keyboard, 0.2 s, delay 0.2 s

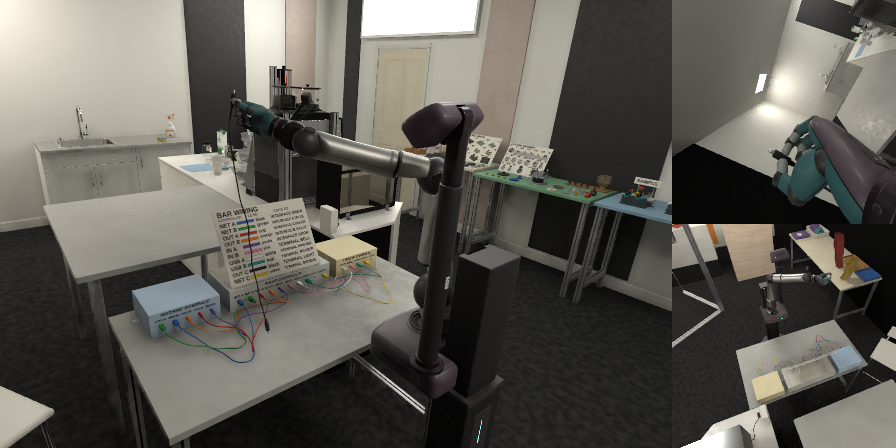R -276 87 1153, -89 -38 -25, -27 0 96, 1, tips 19 35 106, 19 56 108, 7 45 62, -10 43 56, -22 42 50. Base. Camera 901, 1 34 94, 100 -4 0

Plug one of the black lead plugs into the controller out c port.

> r5 x1
